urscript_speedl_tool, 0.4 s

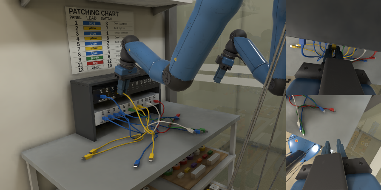R 371 217 1160, -33 92 21, 15 -17 97, 24. L -104 232 1032, -24 95 22, 68 0 73, 14. Base. Camera 437, -1 24 97, 100 4 0

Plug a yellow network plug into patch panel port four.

speedl(in_tool([0.000, 0.000, 0.000, 0.00, 0.00, 0.00]), a=5) # right
rq_move(191) # right
speedl(in_tool([0.001, 0.000, 0.001, 0.00, -0.01, 0.01]), a=5) # left
rq_move(177) # left
set_base([-0.001, 0.000, 0.000])
